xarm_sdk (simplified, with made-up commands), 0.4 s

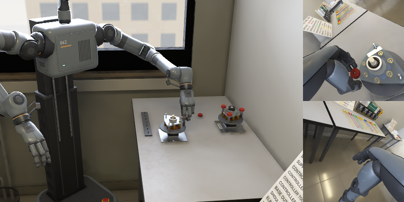R 442 -405 158, 0 0 -100, 100 0 0, 96, tips 17 -13 122, 29 106 123, 6 107 125, -18 107 121. L 556 345 113, -2 1 -100, -82 57 2, 34, tips 17 -21 123, 26 -72 124, 6 -72 125, -13 -40 66. Base. Camera 1541 -894 883, -64 65 -40, 71 71 1
right.set_servo_cartesian([442.3, -405.5, 157.9, -180.0, 0.0, 90.0])
right.set_gripper_position(850)
right.move_thumb(16.8, -12.7, 121.9)
right.move_index(29.1, 106.0, 123.5)
right.move_middle(5.6, 107.0, 124.6)
right.move_ring(-18.0, 106.8, 121.1)
left.set_servo_cartesian([556.0, 344.8, 112.7, 178.7, -0.4, -124.7])
left.set_gripper_position(301)
left.move_thumb(16.6, -21.4, 123.4)
left.move_index(25.8, -71.6, 124.3)
left.move_middle(5.6, -72.0, 124.7)
left.move_ring(-13.1, -39.9, 66.2)
base.move(0.0, 0.0, 0.0)

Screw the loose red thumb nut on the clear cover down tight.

right.set_servo_cartesian([442.6, -405.4, 157.7, -180.0, 0.0, 90.0])
right.move_index(29.1, 105.9, 123.5)
left.set_servo_cartesian([557.5, 341.4, 112.5, 179.6, -0.1, -78.5])
left.set_gripper_position(294)
left.move_thumb(16.6, -22.3, 123.4)
left.move_index(25.8, -72.5, 124.2)
left.move_middle(5.6, -71.1, 124.7)
left.move_ring(-13.3, -40.6, 65.7)
